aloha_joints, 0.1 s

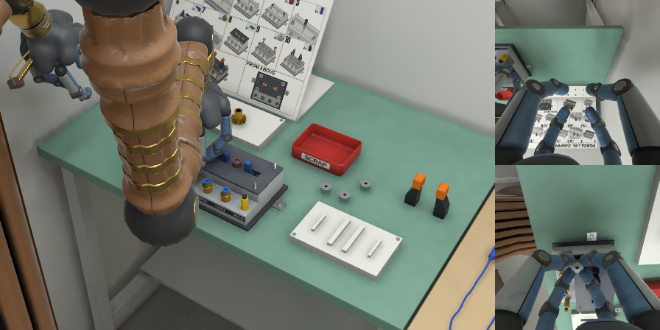R joints -36 6 -3 94 0 -100 79, 475 72 81, 0 0 -100, 77 -64 0, 18, tips 0 -19 177, 19 0 177, 0 18 177, -19 0 178. L joints 9 -37 3 144 3 -79 -48, 380 304 221, 46 6 -88, -72 61 -33, 50, tips 0 35 179, 35 0 179, 0 -35 179, -34 0 179. Torso joints 645. Base. Camera -348 -800 1102, 56 50 -66, 67 -74 0
[0.161, -0.639, 0.051, 2.508, 0.057, -1.384, -0.836, 0.25, 0.000, 0.035, 0.179, 0.035, 0.000, 0.179, 0.000, -0.035, 0.179, -0.034, 0.000, 0.179, -0.628, 0.104, -0.049, 1.643, 0.003, -1.742, 1.371, 0.09, 0.000, -0.019, 0.177, 0.019, 0.000, 0.177, 0.000, 0.018, 0.177, -0.019, 0.000, 0.178, 0.645, 0.000, 0.000, 0.000]

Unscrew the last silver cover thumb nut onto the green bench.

[0.161, -0.639, 0.051, 2.508, 0.057, -1.383, -0.836, 0.25, 0.000, 0.034, 0.178, 0.035, 0.000, 0.178, 0.000, -0.034, 0.178, -0.034, 0.000, 0.178, -0.602, 0.106, -0.076, 1.642, 0.007, -1.743, 0.972, 0.02, 0.000, -0.011, 0.173, 0.005, -0.001, 0.170, 0.000, 0.005, 0.170, -0.004, 0.001, 0.169, 0.645, 0.000, 0.000, 0.000]
